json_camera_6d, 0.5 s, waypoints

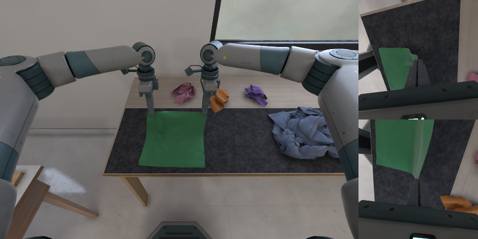R 119 -42 703, 0 77 63, -1 -63 77, 2. L -131 -36 701, 0 77 63, 0 -63 77, 2. Base. Head 0 49. Camera 627, 0 -66 -76
{"right": {"position": [0.119, -0.042, 0.703], "rotation": [-1.000, 0.002, -0.005, -0.005, -0.634, 0.773], "gripper": 0.002}, "left": {"position": [-0.131, -0.036, 0.701], "rotation": [-1.000, 0.000, -0.003, -0.002, -0.633, 0.774], "gripper": 0.002}, "base": [0.000, 0.000, 0.000], "head": [0.000, 0.851]}

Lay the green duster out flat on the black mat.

{"right": {"position": [0.118, -0.045, 0.793], "rotation": [-1.000, 0.001, -0.007, -0.006, -0.611, 0.792], "gripper": 0.000}, "left": {"position": [-0.131, -0.038, 0.791], "rotation": [-1.000, 0.000, -0.004, -0.003, -0.631, 0.775], "gripper": 0.001}, "base": [0.001, 0.000, 0.000], "head": [-0.001, 0.851]}
